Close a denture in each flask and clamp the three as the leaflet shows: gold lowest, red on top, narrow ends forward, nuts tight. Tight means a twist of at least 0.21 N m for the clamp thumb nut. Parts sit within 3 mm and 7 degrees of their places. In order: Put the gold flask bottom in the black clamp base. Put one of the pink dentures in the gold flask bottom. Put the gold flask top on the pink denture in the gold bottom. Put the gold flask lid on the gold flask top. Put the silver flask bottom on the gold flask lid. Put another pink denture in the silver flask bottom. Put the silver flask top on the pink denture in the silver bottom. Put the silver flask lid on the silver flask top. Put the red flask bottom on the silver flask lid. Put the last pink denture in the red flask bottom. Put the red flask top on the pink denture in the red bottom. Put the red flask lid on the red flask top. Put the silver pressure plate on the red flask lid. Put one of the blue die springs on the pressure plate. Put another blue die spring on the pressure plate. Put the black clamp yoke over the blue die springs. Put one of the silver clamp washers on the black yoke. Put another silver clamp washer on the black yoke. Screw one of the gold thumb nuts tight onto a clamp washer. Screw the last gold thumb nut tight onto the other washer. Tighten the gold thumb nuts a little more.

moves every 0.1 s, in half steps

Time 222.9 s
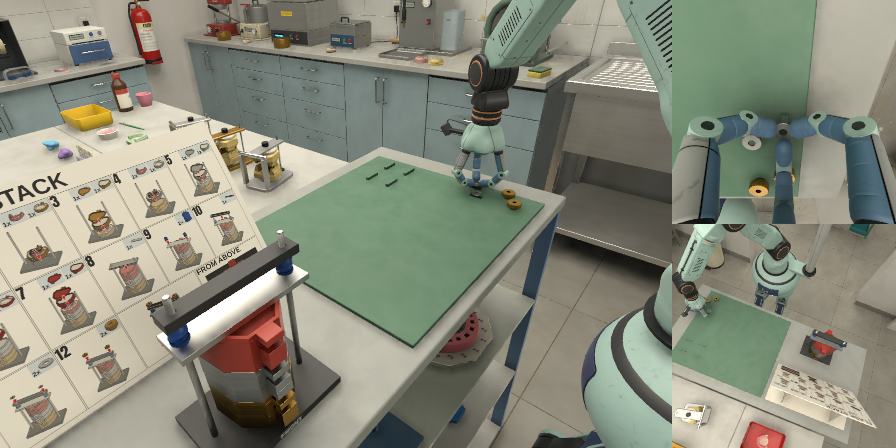C532 R573611470500600500595500532016t500483632i513507632m486508633e588489408

R498476498500498500500t500501499i498499499m503498498
R495466491500496500500
R488460480500492500500
R474458463500482500500
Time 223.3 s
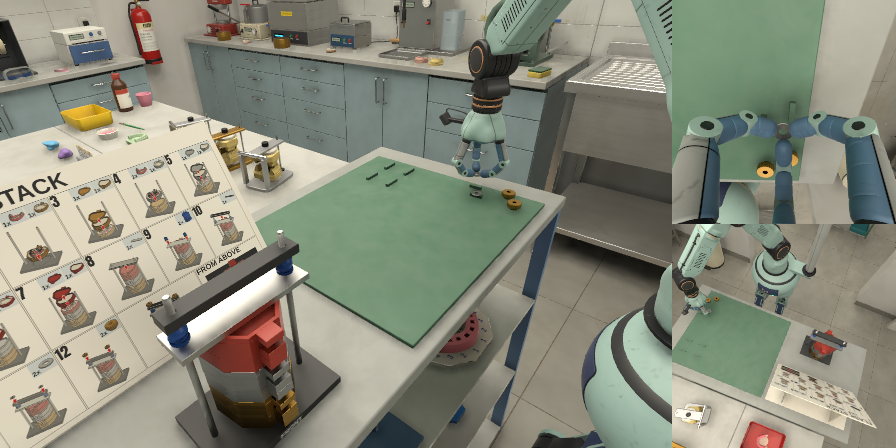C532 R571603467500600500593500537016t500483632i513507632m486508633e589486404

R462460447500474500500
R450464433498466498500
R445468427498462498500t500502499i497499498
R439468422498460500500
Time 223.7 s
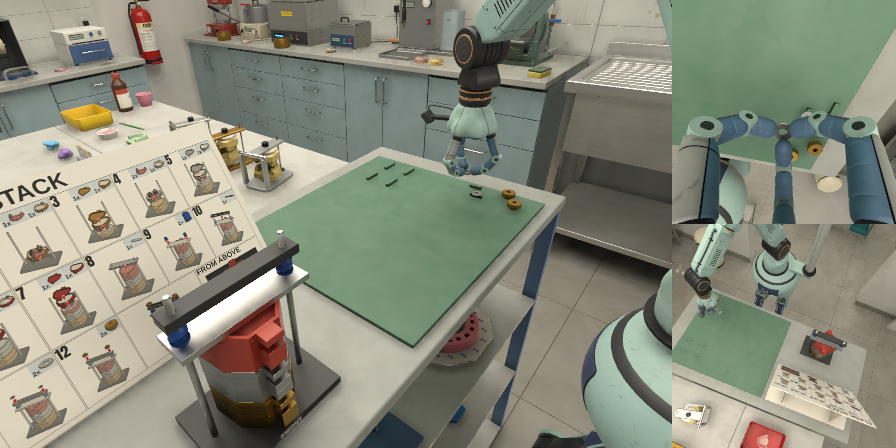C532 R561596455501600501582499557016t500483632i513507632m486508633e587479392

R437466424498462502500
R435464421498460502500m504497497
R437466422498460500500t500503499i496498498m505497497
R437466422498460500500
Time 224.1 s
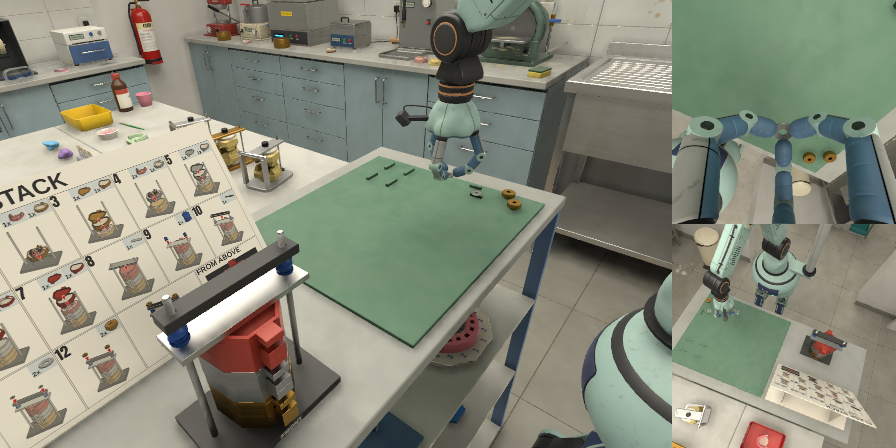C532 R546588435501600501559499581016t500483632i513507632m486508633e587474380

R439466422498460502500t500503498
R441466420498460502500
R441468420498460500500
R437468424498460500500
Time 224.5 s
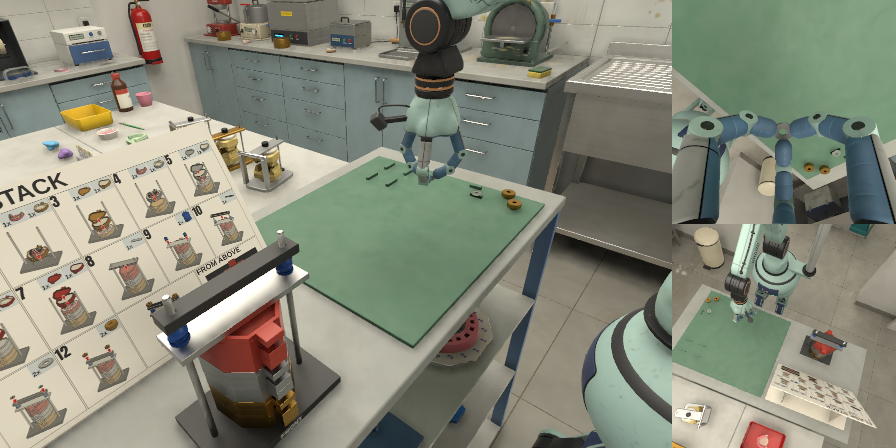C532 R533580418501600501531499595016t500483632i513507632m486508633e588471371

R433468423498460500500
R433466423498460502500
R435466423498462502500
R435466419498460500500
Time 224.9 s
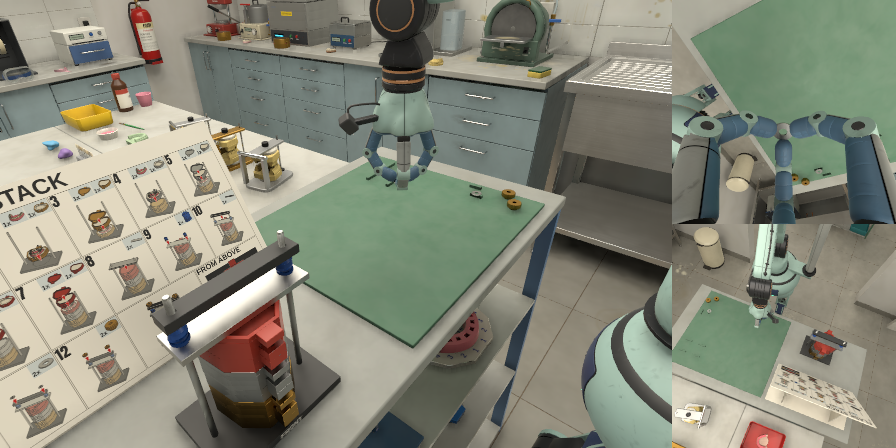C532 R518573401501600501502499600016t500483632i513507632m486508633e588470367

R435468419498460500500
R437470422498460502500
R441470422498460502500
R441468422498460500500
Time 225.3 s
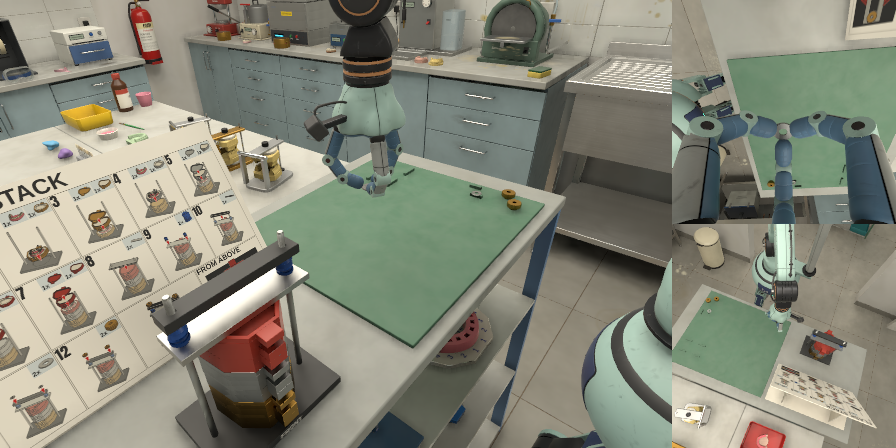C532 R505566383501600501471499596016t500483632i513507632m486508633e584471364

R439468422498460500500
R439468420498460500500
R441466420498460500500
R441466422498462502500
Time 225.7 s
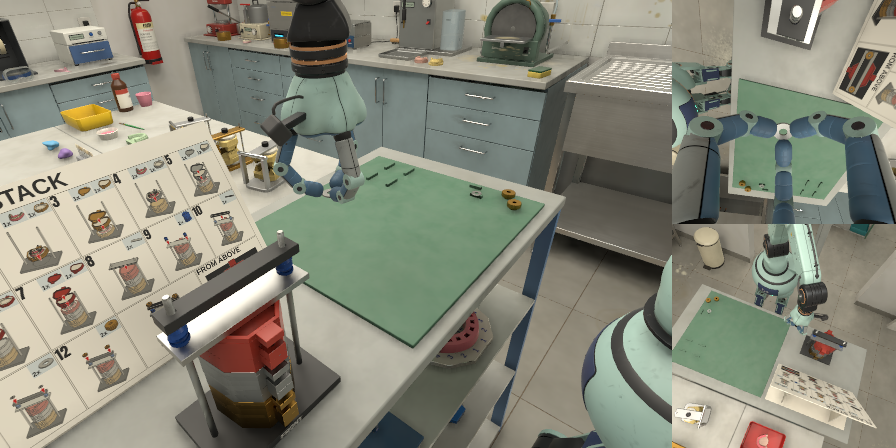C532 R494559368501600501447500585016t500483632i513507632m486508633e577473361

R437466422498460502500
R437468422498460500500
R437472420498460500500
R438480418498458500500
